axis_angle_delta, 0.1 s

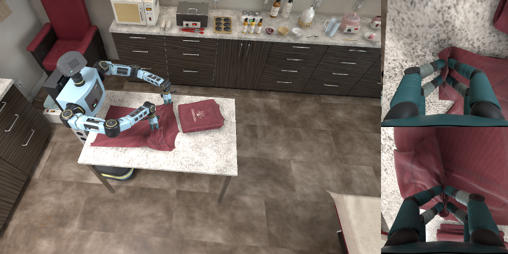R 524 -9 88, 11 -11 -99, -34 93 -14, 1, tips 19 -11 129, 19 6 128, -19 9 129, -19 -8 129. L 536 305 22, 0 0 -100, 52 -86 0, 1, tips 19 11 129, 19 -6 127, -19 -7 128, -19 9 128. Base. Camera 959 -919 1540, -10 55 -83, 98 19 1

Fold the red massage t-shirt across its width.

right position: -0.1 2.2 -3.7; rotation: -0.07 -0.18 0.98 5.1; gripper: 0.0; thumb: 0.0 1.6 -0.8; index: 0.0 -2.3 -1.4; middle: 0.0 -2.6 -1.6; ring: 0.0 2.6 -1.6
left rotation: 0.69 -0.71 -0.13 0.1; gripper: 0.0; thumb: 0.0 -1.6 -0.8; index: 0.0 2.3 -1.4; middle: 0.0 2.5 -1.5; ring: 0.0 -2.5 -1.5
base: 0.0 0.0 0.0
